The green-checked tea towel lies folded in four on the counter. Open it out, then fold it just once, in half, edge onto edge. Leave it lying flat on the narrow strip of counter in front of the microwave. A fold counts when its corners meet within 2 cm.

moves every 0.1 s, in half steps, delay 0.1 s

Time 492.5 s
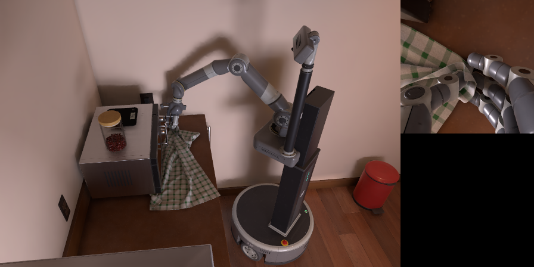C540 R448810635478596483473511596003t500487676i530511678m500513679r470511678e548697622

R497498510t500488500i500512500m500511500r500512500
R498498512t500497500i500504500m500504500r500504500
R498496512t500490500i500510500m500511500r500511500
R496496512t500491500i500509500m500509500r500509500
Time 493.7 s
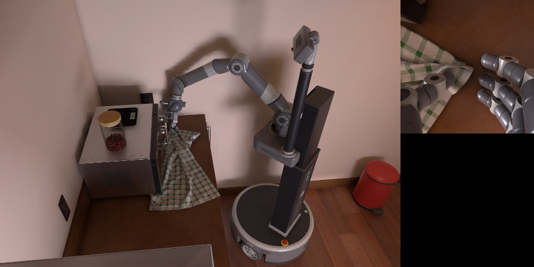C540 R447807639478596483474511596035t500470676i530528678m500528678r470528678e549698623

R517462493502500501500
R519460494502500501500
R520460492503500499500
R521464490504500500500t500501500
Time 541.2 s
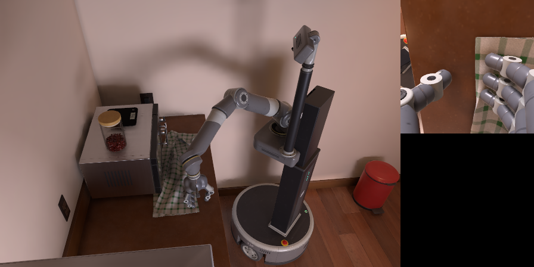C540 R491812484513599500401513489045t500465676i530533678m500533678r470533678e540712561

R500504500
R502504501
R500500500
hold
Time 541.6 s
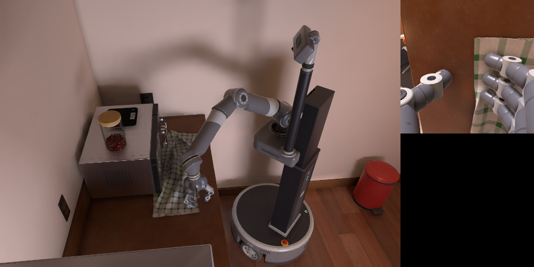C540 R491813484513599500401513489045t500465676i530533678m500533678r470533678e540712561

hold
Ri500501500
hold
Rr500501499
hold
R502500501
R502502501
R502504501r500500501
hold
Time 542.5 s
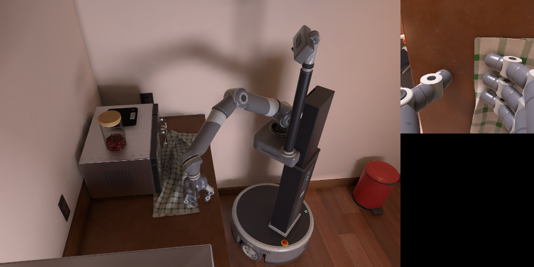C540 R491813484513599499401512489045t500465676i530533678m500533678r470534677e540712561

R504504500
R507504499r500499500
R515506501
R521506502
R528504503
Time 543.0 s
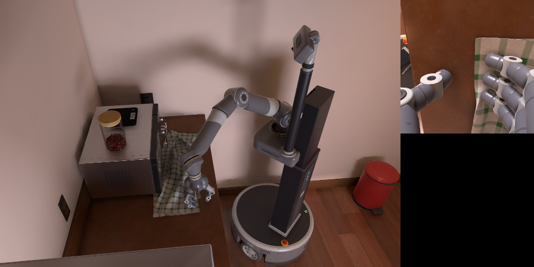C540 R492813484512599499401512489045t500465676i530533678m500533678r470533678e540711561

R529504504
R528506503
R528506503
R523504503r500499500
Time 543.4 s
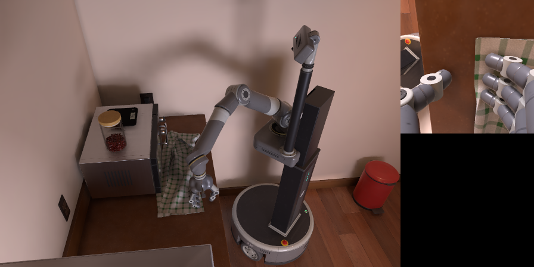C540 R498813485512599499401512489045t500465676i530533678m500533678r470533678e542707562

R517504502
R510506503
hold
Rm500501501
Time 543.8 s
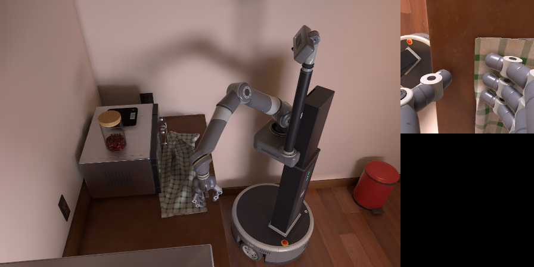C540 R501813485512599499401512489045t500465676i530533678m500533678r470533678e543705563

Ri500500501
hold
R504506500
R509506500
R515506501
R519506503
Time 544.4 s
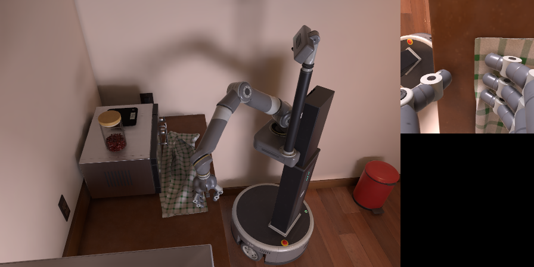C540 R502813485512599499401512489045t500465676i530533678m500533678r470533678e544705563

R523504503
R525506504
R525506504
R525506504
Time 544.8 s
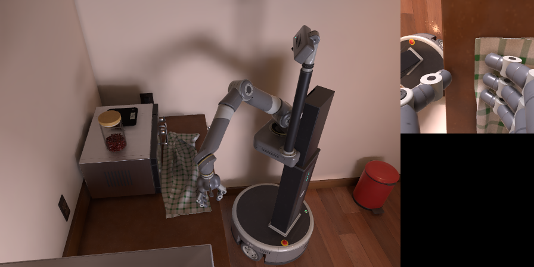C540 R507813486512599499401512489045t500465676i530533679m500533678r470533678e545703564

R521506502
R515504501
R511504501i500500499
Rm500500499
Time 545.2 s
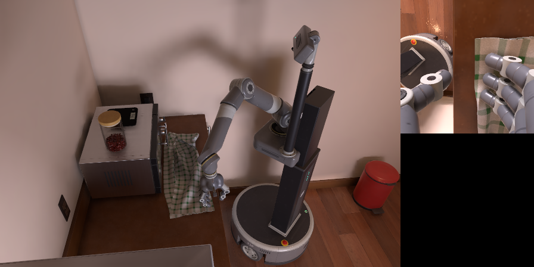C540 R510813486512599499401512489045t500465676i530533679m500533678r470533678e547701565

hold
hold
R500498500500500500500
R499490502
R498480504502500501500i500500501m500500501
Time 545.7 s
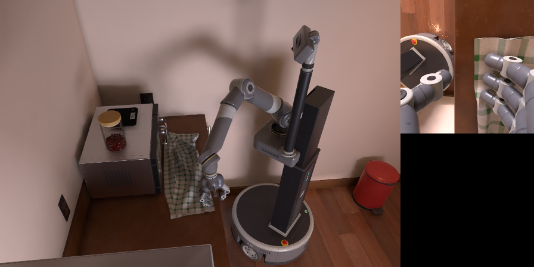C540 R511813486512599499401512489045t500465676i530533677m500533677r470533678e547700565

R495464506501500503500
R493454505500500504500
R492454507501500507500
R490462506500500509500
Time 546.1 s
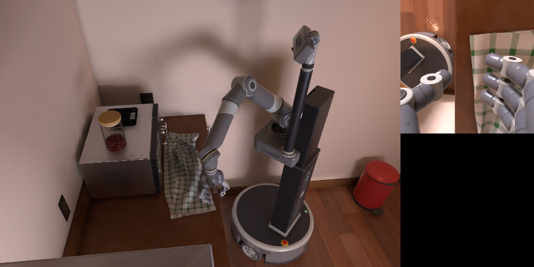C540 R509806487510599500401510489045t500465676i530533678m500533678r470533678e549697566

R486474513500500509500
R482482522499500511500
R472486533499500515500
R465486542500500518500
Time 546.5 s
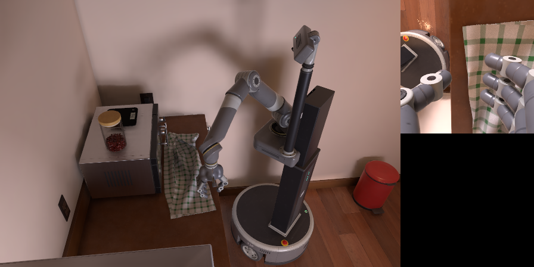C540 R507799489504600500401504489045t500465676i530533678m500533678r470533678e554692569

R459488549499500520500r500501500
R454490555498500521500
R449490559497500523500
R447490563499500524500
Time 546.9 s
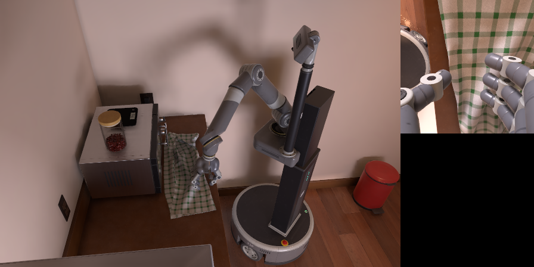C540 R497796500488599498401487489045t500465676i530533678m500533678r470533678e559686575

R448492566499500524500
R449494564497500523500
R453494561497500523500
R456496554498500521500
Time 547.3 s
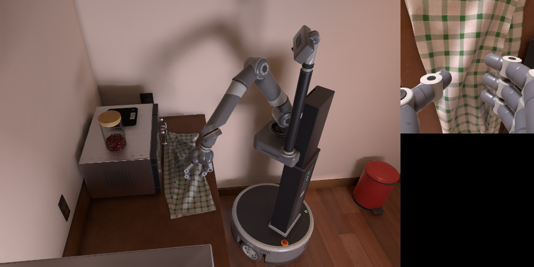C540 R484794514470595496405470489045t500465676i530533678m500533678r470533678e565680582

R462496543500500518500
R468496535499500515500
R478496525499502511500
R487496516501500507500
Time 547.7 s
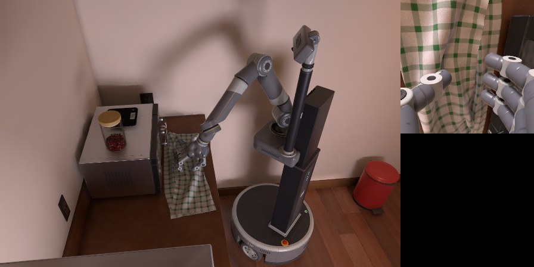C540 R475793524457590495410457490045t500465676i530533678m500533678r470533678e569678584

R494498508
hold
hold
hold
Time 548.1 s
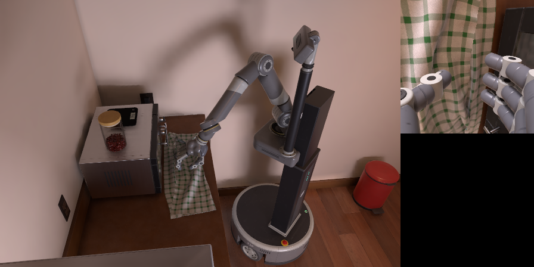C540 R474792527455589495412454489045t500465676i530533678m500533678r470533678e570677585

R504498509500504500500
R507498522499506497500e504496513
R511500535500508496500
R514504548501512494500
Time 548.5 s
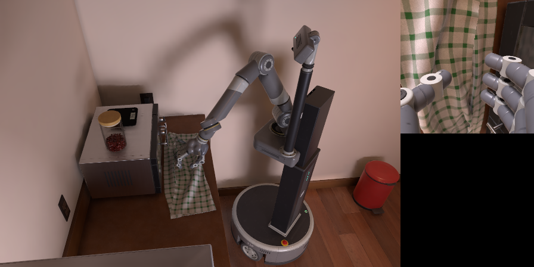C540 R475792530455589497411455492045t500465676i530533678m500533678r470533678e570677586

R519506559499516493500
R521508574499518493500
R521506585500520491500
R521506590499522488500
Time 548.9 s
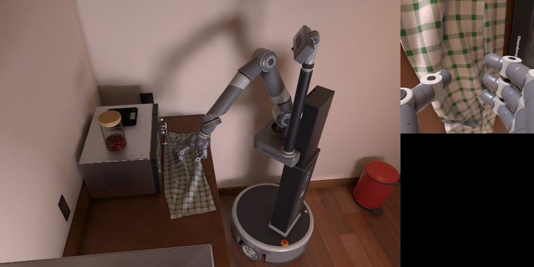C540 R478794542459591501409459502045t500465676i530533678m500533678r470533678e574674589

R518508588498522490500
R515508584500522491500
R511508575500520491500
R507510569497520492500
